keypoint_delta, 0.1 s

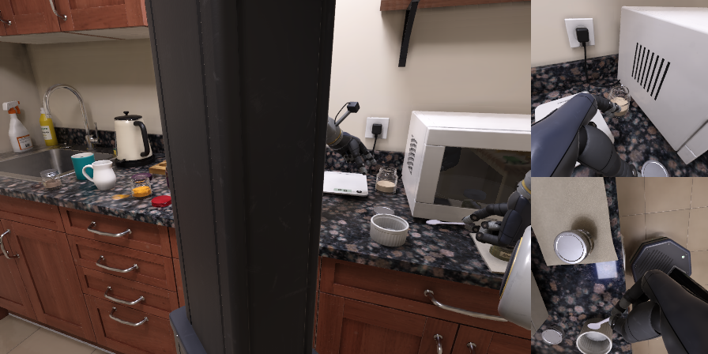R 424 303 524, -38 45 80, 21 89 -40, 0, tips 15 38 124, 17 51 125, 6 45 62, -10 43 56, -22 42 51. L 312 277 844, 55 78 -31, -49 -1 -87, 94, tips 15 8 124, 24 -102 126, 6 -101 125, -10 -40 66, -22 -39 59. Base. Camera 409, 0 35 94, 100 1 0

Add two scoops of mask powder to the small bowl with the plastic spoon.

R500500500t502508498i501492497m500499501r500499500l500500500 L519511542519500512497499513t500500500i500499500m500500500r500499500l500500500 B500500500
